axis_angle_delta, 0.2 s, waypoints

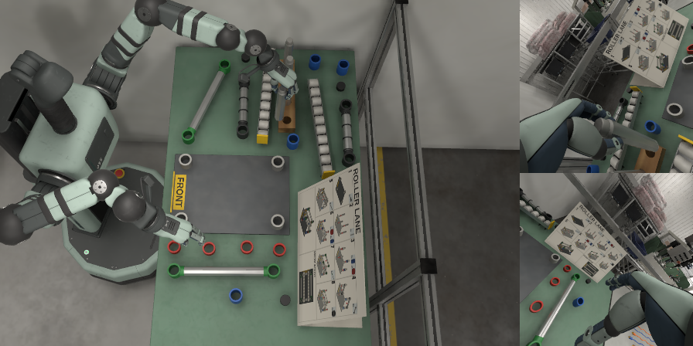R 477 -217 353, 0 0 -100, 100 0 0, 81, tips 13 -11 103, 20 89 104, 5 89 105, -9 33 55. L 601 291 270, 0 0 -100, -99 10 0, 20, tips 13 -22 105, 21 -56 106, 5 -54 105, -9 -35 49. Base. Camera 739 -514 1656, -9 36 -93, 96 28 2

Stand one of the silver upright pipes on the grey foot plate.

right position: 0.0 0.0 0.0; rotation: 0.80 0.59 0.03 0.1; thumb: 0.0 0.0 0.0; index: 0.0 0.0 0.0; middle: 0.0 0.0 0.0; ring: 0.0 0.0 0.0
left position: -2.4 -4.7 1.3; rotation: -0.02 0.04 -1.00 1.0; gripper: 0.6; thumb: 0.2 -1.9 -0.5; index: -0.2 1.1 -0.3; middle: 0.0 0.8 -0.3; ring: 0.0 0.0 -0.1
base: 0.0 0.0 0.0
